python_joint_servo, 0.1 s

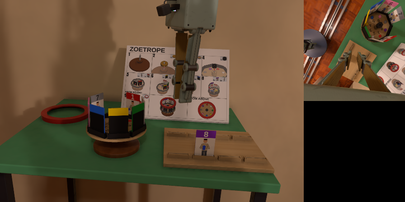R joints -33 36 116 2 27 -82, 602 375 194, 1 2 -100, 92 39 1, 24. Torso joints 163. Camera -74 413 377, 95 6 -30, 7 -100 3
arm.servo_j([-0.575, 0.634, 2.025, 0.027, 0.467, -1.426])
arm.gripper.move(0.024)
torso.move(0.163)

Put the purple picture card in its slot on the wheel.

arm.servo_j([-0.539, 0.621, 2.089, 0.002, 0.431, -1.312])
arm.gripper.move(0.025)
